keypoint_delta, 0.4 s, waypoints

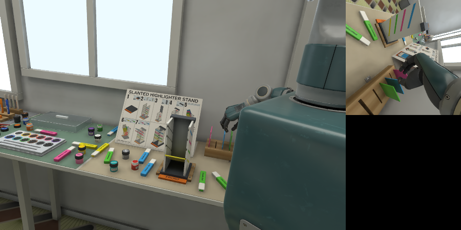R 292 364 958, -1 89 45, -99 4 -11, 15, tips 15 32 124, 23 62 125, 6 62 125, -10 40 66, -21 39 59. Base. Camera 542, 3 32 95, 100 -8 0

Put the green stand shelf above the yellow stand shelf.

R550498593476520455469503475t500500500i500501500m500501500r500500500l500500500 B500500500
